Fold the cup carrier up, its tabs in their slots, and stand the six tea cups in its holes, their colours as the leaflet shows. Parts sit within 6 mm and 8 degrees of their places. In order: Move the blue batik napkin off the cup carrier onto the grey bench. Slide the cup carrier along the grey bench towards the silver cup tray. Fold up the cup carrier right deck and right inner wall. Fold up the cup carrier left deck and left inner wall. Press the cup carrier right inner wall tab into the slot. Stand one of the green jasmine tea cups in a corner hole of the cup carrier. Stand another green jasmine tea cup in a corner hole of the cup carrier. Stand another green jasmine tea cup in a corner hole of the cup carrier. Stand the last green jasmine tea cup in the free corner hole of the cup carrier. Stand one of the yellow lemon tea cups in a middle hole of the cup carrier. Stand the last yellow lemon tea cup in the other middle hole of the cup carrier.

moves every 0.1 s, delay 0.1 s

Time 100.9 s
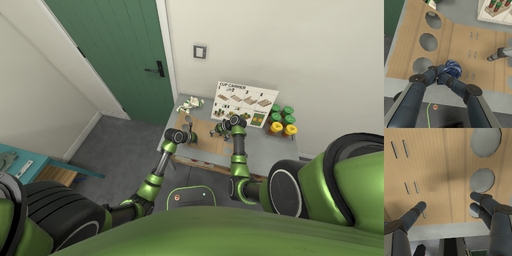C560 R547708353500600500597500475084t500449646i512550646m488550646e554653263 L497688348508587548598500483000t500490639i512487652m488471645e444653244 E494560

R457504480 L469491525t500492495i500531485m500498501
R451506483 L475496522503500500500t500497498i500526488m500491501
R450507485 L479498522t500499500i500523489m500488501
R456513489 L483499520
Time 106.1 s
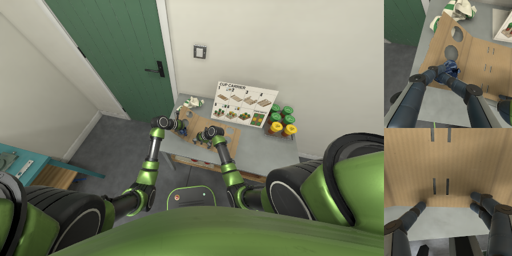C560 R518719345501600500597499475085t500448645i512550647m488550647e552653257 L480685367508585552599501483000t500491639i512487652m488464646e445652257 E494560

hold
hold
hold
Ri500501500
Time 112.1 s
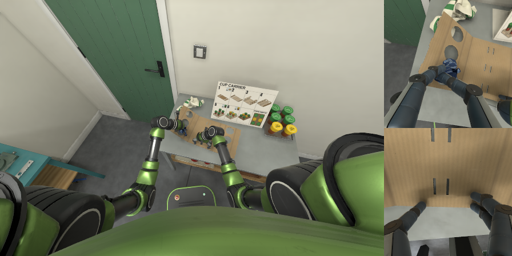C560 R518719345501600500597499475085t500449646i512550646m488550646e552653257 L480685367508585552599501483000t500491640i512487652m488464646e445652257 E494560

Ri500498501
hold
Rm500496501
hold
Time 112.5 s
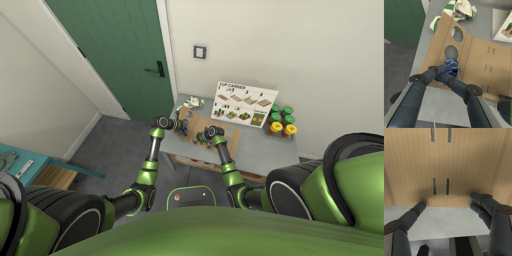C560 R518719345501600500597499475085t500449646i512550647m488550647e552653257 L480685367508585552599501483000t500491640i512487652m488464646e446652257 E494560

hold
Rt500501500
hold
hold
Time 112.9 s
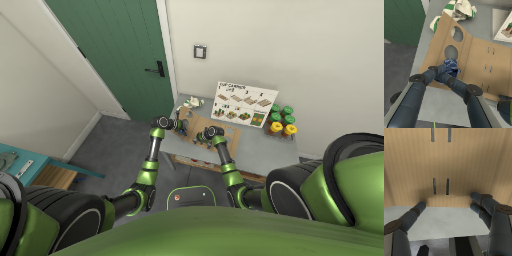C560 R518719345501600500597499475084t500449646i512550647m488550647e552653257 L480685367508585552599501483000t500491640i512487652m488464646e445652257 E494560

hold
R501509498
R501502499
R500494502
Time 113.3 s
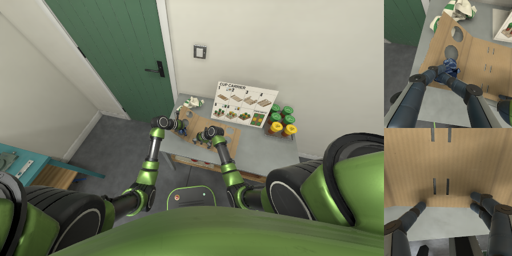C560 R518719345501600500597499475085t500449645i512550647m488550647e552653257 L480685367508585552599501483000t500491640i512487652m488464646e446652257 E494560

R497491510500503500500
R494490519500505500500m500499500 L500499499
R493496519500505500500i500501499m500502499
R494504515500504500500t500499500m500503499
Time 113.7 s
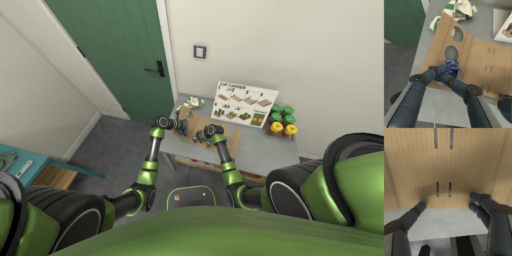C560 R517717347501600499596499472081t500449646i512548647m488547647e552653258 L480685367508585552599501483000t500491640i512487652m488464646e445652256 E494560

R496512508
R497515504i500501500 L500500501
R499512501 L498503509
Rt500499500 L496507518
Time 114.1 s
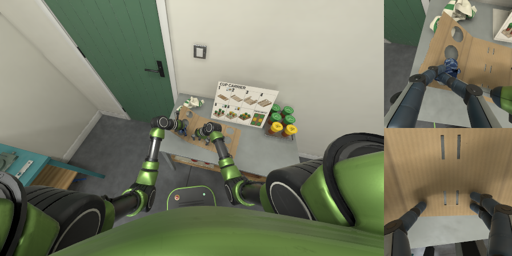C560 R515719352501600500595499469083t500450645i512550646m488550646e551653263 L480685367508585552599501483000t500491640i512487652m488464646e446652257 E494560

L494511526
R501510499m500500501 L493512530
L493512530
Rt500498501i500500501 L493511530
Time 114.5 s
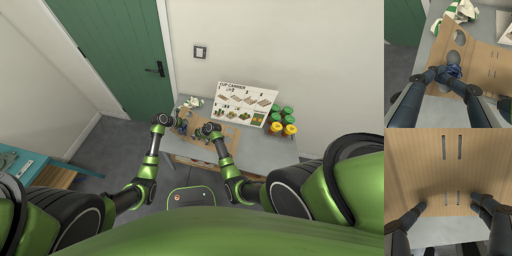C560 R515719353501600500595499469083t500450645i512550646m488550646e551653264 L478688375509585552599500483000t500491640i512487651m488464646e446651264 E494560

Rt500497501m500499501 L493509530t500497499i500524489m500501500
L493507529
L492503527t500495497i500526487m500504500
Rt500496501 L492498525t500492496i500528486m500506500
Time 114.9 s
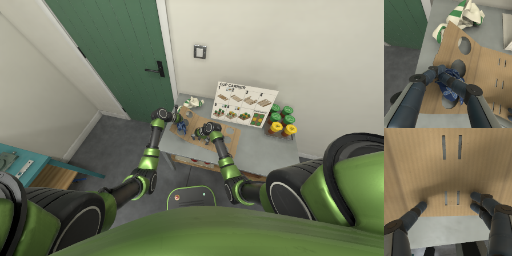C560 R515719353501600500595499469083t500450645i512550646m488550646e551653264 L476692385509585552599500483000t500491640i512488651m488464646e446648273 E494560

L491492522t500490494i500530485m500507499
L491488521t500488492i500532483m500508499
L491486519t500486490i500534481m500508498
Rt500499500 L491484519m500505499
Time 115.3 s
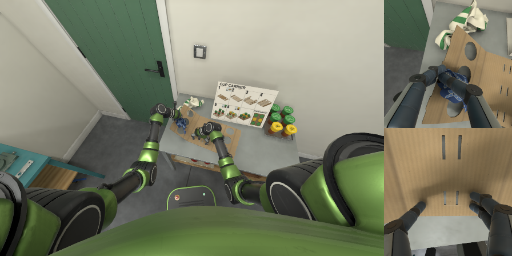C560 R515719353501600500595499468084t500447646i512549647m488548647e551653264 L473691392509585551599500483000t500491640i512488651m488472645e445645281 E494560

Rt500501500m500503501 L491483518
L492483517
Rt500503500i500502501m500506501 L494487513
Rt500504500m500507501
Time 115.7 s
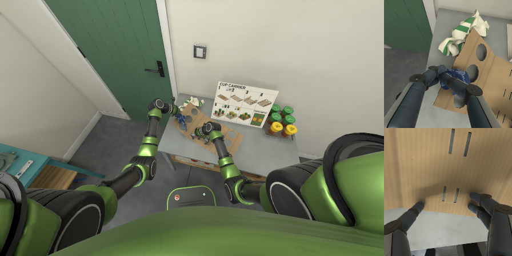C560 R515719353501600500595499468085t500445646i512549647m488545647e551653264 L471687397509586551598500483000t500491640i512488651m488476644e445642286 E494560

Rt500505500i500503500m500509500 L497493505
Rt500505500
Rt500505500m500510500
Rt500506500m500510500
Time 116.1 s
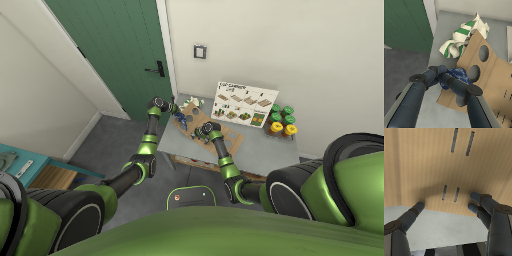C560 R515719353502600500595499469085t500446645i512550647m488546646e551653264 L470687398509586551598500483000t500491639i512488651m488476644e445642286 E494560

Rm500511500 L498494503
Rt500506501i500502500
Rm500511500
hold
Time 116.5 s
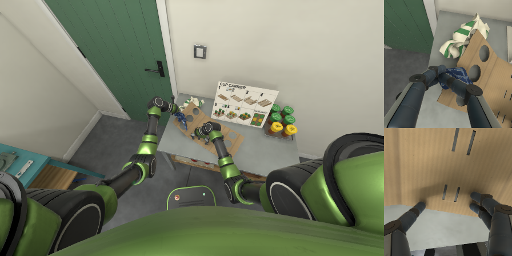C560 R514719353501600500595499469086t500448645i512551646m488551646e551653264 L470686398509586551598500483000t500491639i512488651m488476644e445642286 E494560

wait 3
Rt500506501m500507500
Rm500506500
hold
hold
Rt500506501i500501500m500505500
Rm500505501
Ri500500501
Rm500504501
Rt500507501
Rm500504500
hold
Rm500503500
hold
hold
R503509494i500499500m500502500 L503495495504501500500
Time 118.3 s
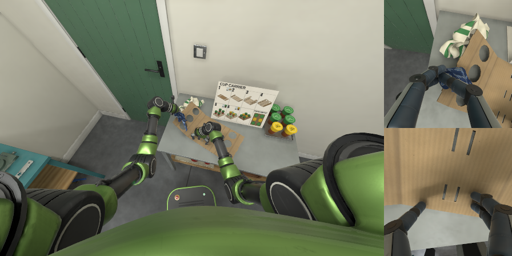C560 R514719353501600500595499469086t500448646i512551647m488551647e551653264 L470686398509586551599500483000t500491639i512488651m488476644e445642286 E494560

R503508493 L508496486506502500500
R504507493t500508501 L512497478508503499500
R506506491499498499500 L514498473509503499500
R510506487499496499500m500502500 L515499467510502498500
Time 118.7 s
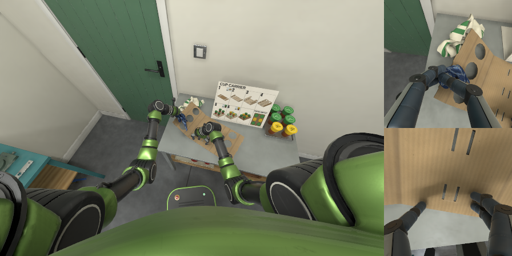C560 R515719352501600500595499469084t500449646i512549647m488551647e551653263 L473686392511581557598501480000t500491639i512488651m488476644e445646278 E494560

R515506483499495499500m500501500 L515499462512501498500t500488492i500532483m500498501
R519506480499493499500i500501500 L515499459513501497500t500492495i500529485m500494501
R520506479499493499500t500506500 L516499459514501497500t500493496i500528486m500494501
R521507480499492499500t500505500m500499500 L516499460514501497500t500492495i500529486m500496501
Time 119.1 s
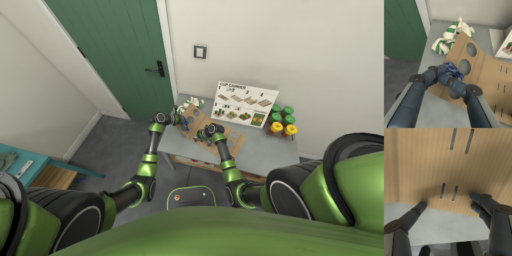C560 R519719348501600501597500475083t500450646i512549647m488552647e552653260 L478685381514573567598501479000t500491639i512488651m488473645e446651264 E494560

R521507481499492499500 L517499461514501497500t500489493i500531484m500501500
R521506481498492499500t500503500 L518499461514501497500t500490494i500530485m500501500
R522506481498493499500i500503499 L519499462514501496500t500494497i500527487m500498500
R522506482499493499500t500503500 L521499463515501496500t500495498i500526488m500496501
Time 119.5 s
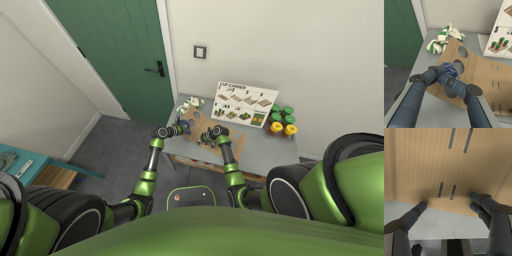C560 R526719343501600500599499485081t500451646i512548646m488549646e553653255 L485685367517559579598501478000t500491640i512488651m488471645e444653242 E494560

R523506483499492499500t500503500 L523499464515501496500t500497499i500524489m500494501
R523506483499492499500t500503500i500501500 L524499465515501497500t500495497i500526487m500498500
R524506484499492499500t500503501i500499501m500503501 L524499466515501497500t500493495i500528486m500502499
R525506485499492499500m500504501 L523500469516501496500t500494497i500527487m500502500
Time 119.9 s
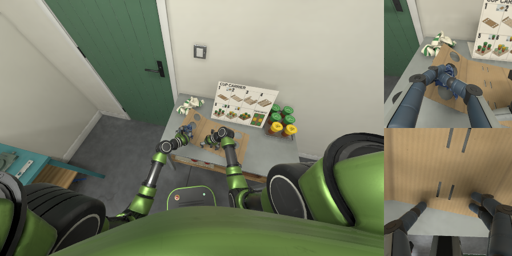C560 R532719339501600500600499493082t500450645i512551646m488547646e553653252 L492684357520546587597501477000t500491640i512488651m488467646e441653231 E494560

R526506485499491499500t500503501m500506501 L522501471516502496500t500493496i500528486m500502500
R526506486499491499500 L521502475516502496500t500490494i500530485m500503500
R525506487499492499500m500508500 L518502478515501496500t500488492i500532483m500505499
R518506491m500509500 L512502485t500493496i500528487m500500499
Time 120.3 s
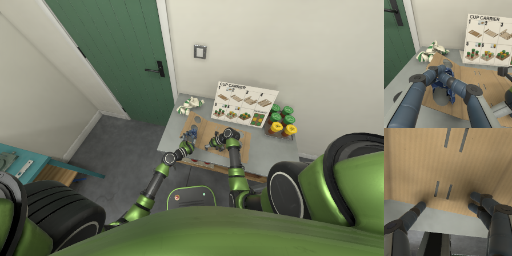C560 R541719335501600500600499504083t500448646i512550647m488546647e553653250 L500684346523525594597501476000t500491639i512488651m488471646e435651222 E494560

R511506494500497499500m500509500 L506501493505500499500t500498500i500523490m500493501
R505506496m500508500 Lt500499500
Rt500505500m500506500
L501499500
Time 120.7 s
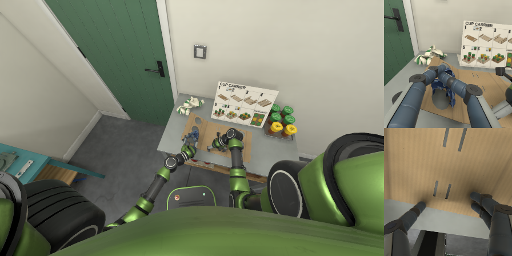C560 R544719334501600501600499506086t500448646i512550647m488553647e553653250 L501684345524521595597501476000t500492640i512488651m488465647e433651222 E494560

Rm500503500
hold
Rm500502500
Ri500501500m500501500
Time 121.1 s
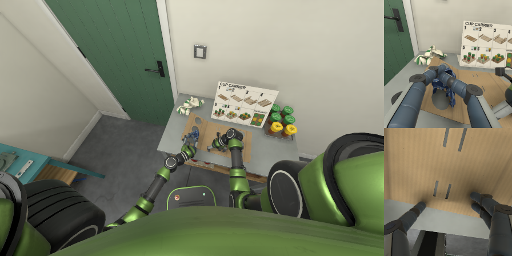C560 R544719334501600501600499506086t500448645i512550647m488553647e553653249 L502684345524521595597501476000t500492640i512488651m488465647e433651222 E494560

Rt500506501
Rm500500499
hold
Rm500499500
Rm500498501
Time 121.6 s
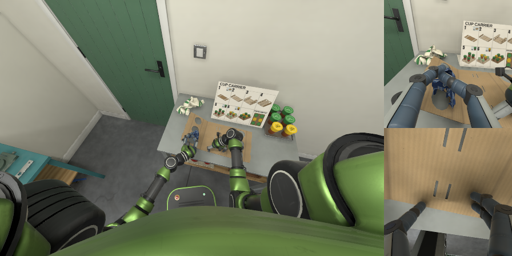C560 R544719334501600501600499506086t500448645i512550646m488553646e553653249 L502684345524521595597501476000t500492640i512488651m488465647e433651222 E494560

hold
Rt500507501m500498500
Rm500497500
hold
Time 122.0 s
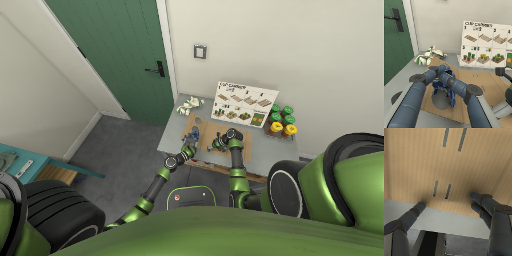C560 R544719334501600501600499506086t500448645i512550646m488552646e553653249 L502684345524521595597501476000t500492640i512488651m488465647e433651222 E494560

hold
Rm500497501
Rt500508501
hold
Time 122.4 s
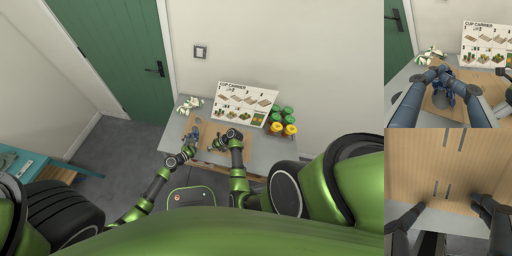C560 R544719334501600501600499506085t500448645i512550646m488551646e553653249 L502684345524521595597501476000t500492640i512488651m488465647e433651222 E494560

hold
Ri500501500m500496500
hold
hold
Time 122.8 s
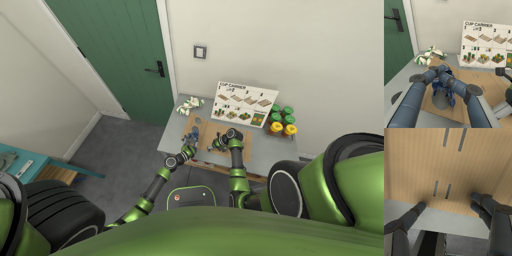C560 R544719334501600501600499506085t500449646i512550647m488551646e553653250 L501684345524521595597501476000t500492640i512488651m488465647e433651222 E494560

hold
Rt500507500
Rm500497501
hold
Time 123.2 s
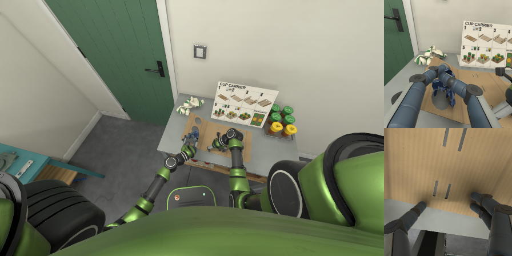C560 R544719334501600501600499506084t500449646i512550646m488550646e553653250 L501684345524521595597501476000t500492640i512488651m488465647e433651222 E494560

hold
hold
Ri500500501
Ri500499500
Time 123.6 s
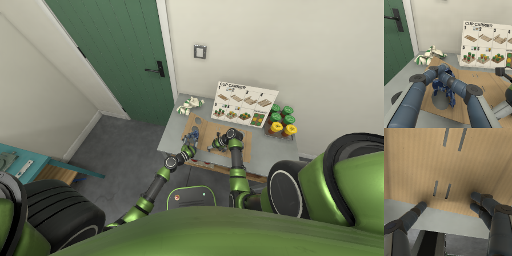C560 R544719334501600501600499506083t500450645i512551647m488550647e553653250 L501684345524521595597501476000t500492640i512488651m488465647e433651222 E494560

Rt500505501
hold
hold
Rt500504501
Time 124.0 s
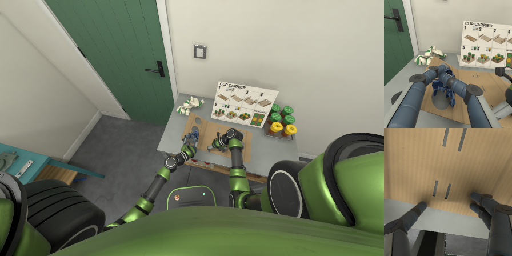C560 R544719334501600501600499506082t500450645i512550647m488549647e553653250 L501684345524521595597501476000t500492640i512488651m488465647e433651222 E494560

Rm500498501
hold
hold
Rm500499500
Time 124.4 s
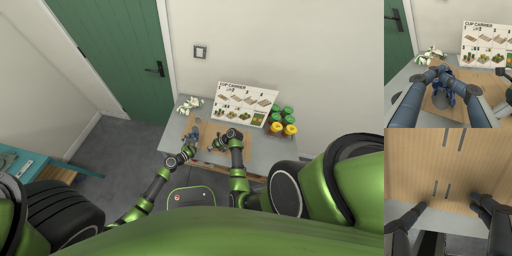C560 R544719334501600500600499506082t500450646i512550647m488549647e553653250 L501684345524521595597501476000t500492640i512488651m488465647e433651222 E494560

Rt500503500
hold
hold
hold
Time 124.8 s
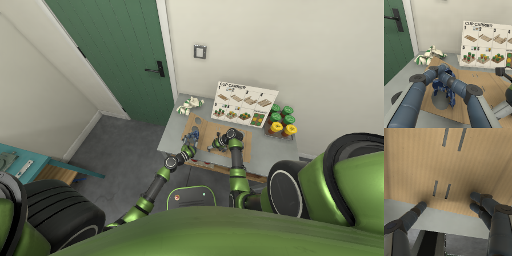C560 R544719334501600500600499506083t500450645i512550646m488549646e553653250 L501684345524521595597501476000t500492640i512488651m488465647e433651222 E494560

Rt500503501
Rt500502501
Ri500501500
Rm500500501
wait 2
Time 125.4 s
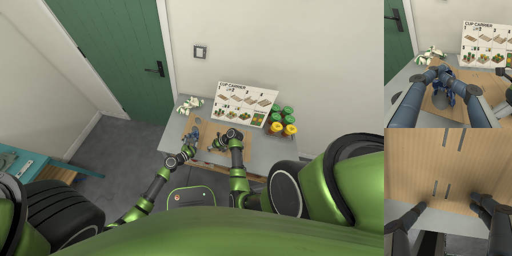C560 R544719334501600501600499506083t500450646i512550646m488549646e553653250 L501684345524521595597501476000t500492640i512488651m488465647e433651222 E494560

hold
Rm500501500
Rt500501500
hold
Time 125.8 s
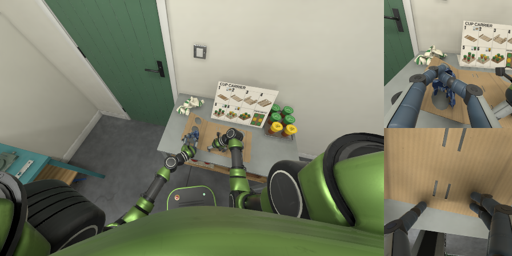C560 R544719334501600500600499506083t500450645i512550647m488549646e553653250 L501684345524521595597501476000t500492640i512488651m488465647e433651222 E494560

hold
Rt500501501
hold
Rt500500501i500499500m500502500
hold
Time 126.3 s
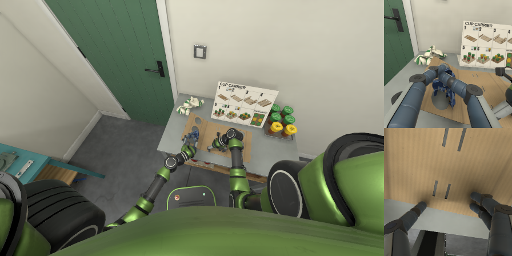C560 R544719334501600501600499506083t500450646i512550646m488549646e553653250 L501684345524521595597501476000t500492640i512488651m488465647e433651222 E494560

hold
R501504498
R500495498
R497485500499501499500
R489478509500505502500
R481477518501510506500t500499499m500499500
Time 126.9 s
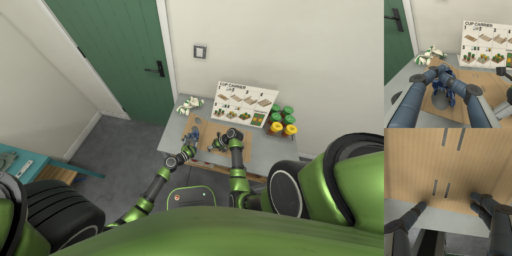C560 R543717333501600500600499506084t500450646i512550646m488551647e553653249 L501684344524521595597501476000t500492640i512488651m488465647e433651221 E494560

R474481525502515509500m500499500
R471484529502517511500 L499500499
R470491530502517513500 L498500499
R472498529502516513500 L496500499
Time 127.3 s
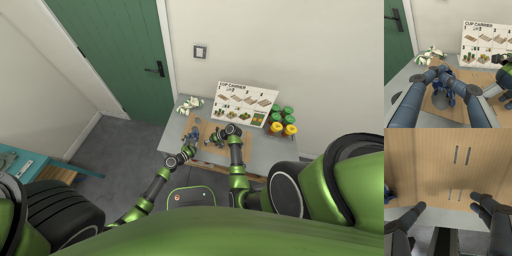C560 R534710343491600502599509489084t500449645i512550646m488550647e553653254 L501684345524521595597501476000t500492640i512488651m488465647e433651221 E494560

R477507522502514512500 L496500498
R482513516502510509500 L496500498
R488518509501506504500 L497499498
R492519505499503498500
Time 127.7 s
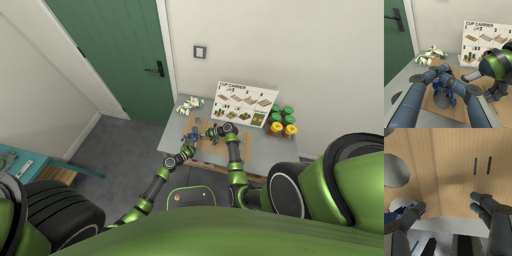C560 R526712350479598506594522474084t500449645i512550647m488550647e553653257 L500684344524521595597501476000t500492640i512488651m488465647e433650220 E494560

R494517502497501490500
R494514502496500484500 L500500499
R493514501495500481500
R494515501495500482500i500500501
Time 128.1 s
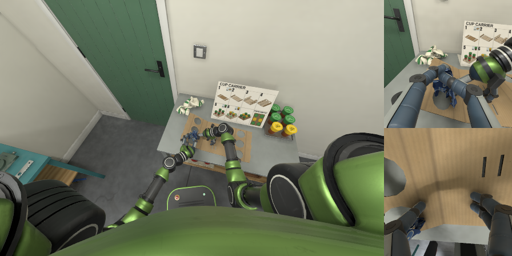C560 R524718352491600502596510472086t500447645i512550646m488551646e552653261 L500684344524521595597501476000t500492640i512488651m488465647e433650221 E494560

R496513500496500488500t500502501i500499501
R499510499498500494500t500503501
hold
Ri500499500
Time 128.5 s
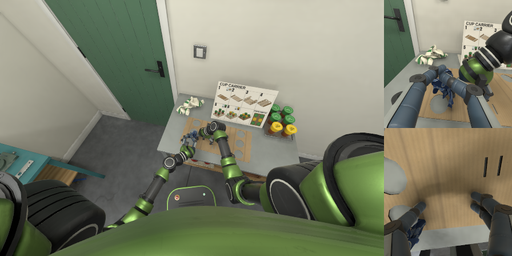C560 R523719353503600499596497472085t500449645i512551647m488551646e552653264 L500684344524521595597501476000t500492640i512488651m488465647e433650221 E494560

hold
hold
hold
hold
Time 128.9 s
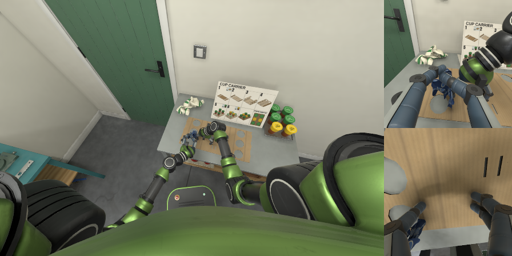C560 R523719353503600499596497472085t500449645i512551647m488550646e552653264 L500684344524521595597501476000t500492640i512488651m488465647e433650221 E494560

Ri500498500
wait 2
Rt500502501
hold
Rt500502502
hold
R502508498499500497500
Ri500498500
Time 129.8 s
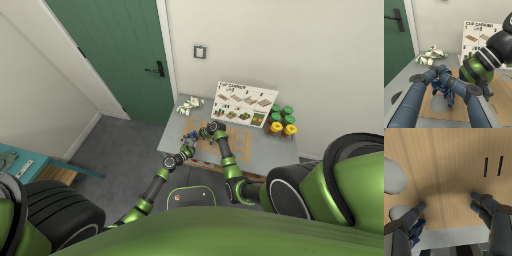C560 R523719353502600500596498472084t500449646i512550646m488550646e552653264 L500684344524521595597501476000t500492640i512488651m488465647e433650221 E494560

Rm500499501
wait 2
R501509498t500502500i500501500
Rm500499500
hold
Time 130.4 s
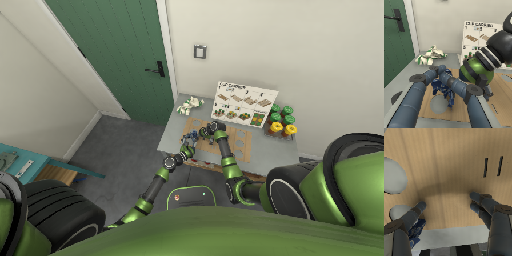C560 R523719353502600500596498472084t500449646i512549646m488551647e552653264 L500684344524521595597501476000t500492640i512488651m488465647e433650221 E494560

hold
hold
Rm500498500
Rt500501501
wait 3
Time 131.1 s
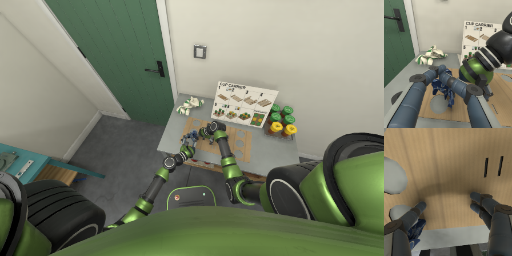C560 R522719353502600500596498472084t500449646i512549646m488551647e552653264 L500684344524521595597501476000t500492640i512488651m488465647e433650221 E494560

Rm500498500
Ri500501500
Rm500497500
hold
Rt500501500
Rm500498501
hold
Rt500500501
hold
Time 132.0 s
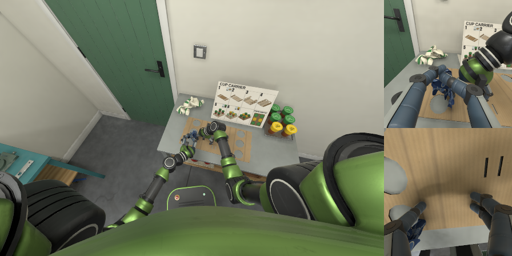C560 R523719353503600499596497472084t500449645i512550646m488550647e552653264 L500684344524521595597501476000t500492640i512488651m488465647e433650221 E494560

hold
hold
Rm500499500
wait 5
Rm500500501
hold
hold
hold
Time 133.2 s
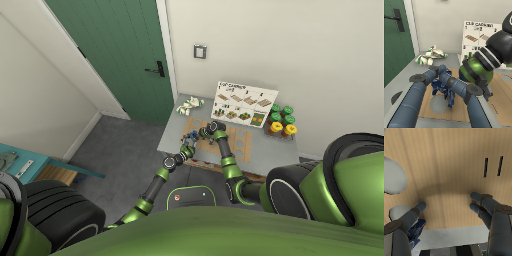C560 R523719353503600499596497472084t500449645i512550646m488549647e552653264 L500684344524521595597501476000t500492640i512488651m488465647e433650221 E494560

hold
hold
Rm500501500
hold
hold
hold
Rm500501500
hold
hold
hold
Rm500501500
hold
Rt500499501
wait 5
Rm500502500 L500495501510501504500
Rt500499500 L499491502519502510500
